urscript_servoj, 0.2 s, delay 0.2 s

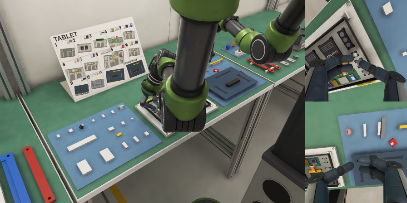R joints 21 11 84 39 -106 77, 504 -310 103, 0 0 -100, 0 -100 0, 8, tips 0 -13 129, 12 12 131, -12 12 131. L joints -34 2 84 -29 -86 -90, 423 24 38, -12 -16 -98, 57 80 -20, 11, tips 0 15 130, 12 -13 131, -12 -13 131. Torso joints 814. Base. Camera -180 516 722, 61 -47 -64, -60 -80 2
servoj([0.3595, 0.1853, 1.4578, 0.6746, -1.8513, 1.3352]) # right
rq_move(238) # right
set_thumb([0.000, -0.013, 0.129]) # right
set_index([0.012, 0.012, 0.131]) # right
set_middle([-0.012, 0.012, 0.131]) # right
servoj([-0.5874, 0.0403, 1.4727, -0.5024, -1.5045, -1.5745]) # left
rq_move(232) # left
set_thumb([0.000, 0.015, 0.130]) # left
set_index([0.012, -0.013, 0.131]) # left
set_middle([-0.012, -0.013, 0.131]) # left
set_torso([0.814])
set_base([0.000, 0.000, 0.0000])

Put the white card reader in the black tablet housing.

servoj([0.3595, 0.1858, 1.4564, 0.6743, -1.8507, 1.3349]) # right
rq_move(239) # right
set_index([0.012, 0.013, 0.131]) # right
servoj([-0.2952, 0.2555, 1.2165, -0.2325, -1.2601, -2.3551]) # left
rq_move(207) # left
set_thumb([0.000, 0.021, 0.130]) # left
set_index([0.012, -0.020, 0.131]) # left
set_middle([-0.012, -0.020, 0.130]) # left
set_base([0.000, 0.000, -0.0002])
